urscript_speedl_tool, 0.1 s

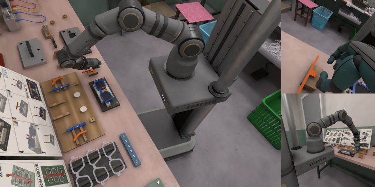R -188 724 650, -14 94 31, 91 0 41, 12, tips 15 22 91, 15 57 91, 5 36 62. Base. Camera 1580, 7 82 57, 100 -9 0

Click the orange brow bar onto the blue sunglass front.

speedl(in_tool([-0.003, 0.001, 0.075, 0.00, 0.00, 0.00]), a=5)
rq_move(218)
set_thumb([0.000, 0.000, 0.000])
set_index([0.000, 0.000, 0.000])
set_middle([0.000, 0.000, 0.000])
set_base([0.000, 0.000, 0.00])
